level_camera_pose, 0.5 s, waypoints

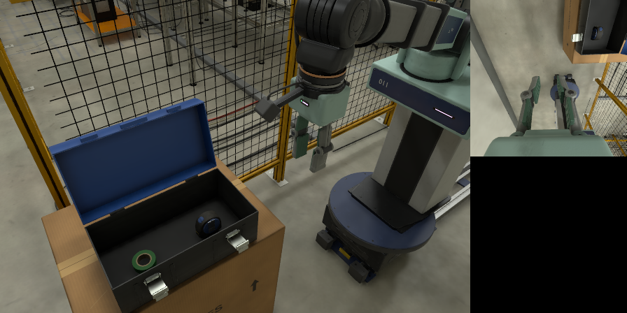R 122 379 445, 1 100 -2, -55 2 83, 32. Camera 1394, 0 65 76, 100 0 0
R530595361501600498445502583032

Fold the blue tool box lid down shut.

R488604394507599490444512582032
